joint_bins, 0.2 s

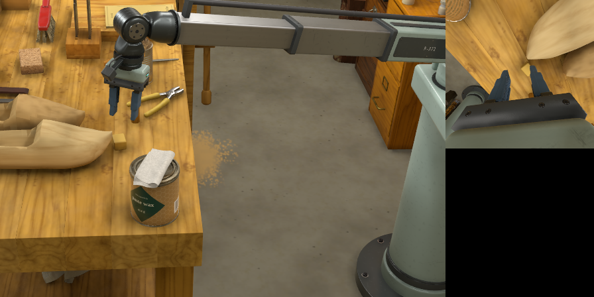R joints -21 103 288 308 2 -96 130, 1070 398 126, 10 8 -99, 94 -32 7, 42. Camera 1031 1923 1074, -11 -82 -57, -99 10 5

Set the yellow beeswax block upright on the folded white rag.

129 127 127 127 125 129 101 117
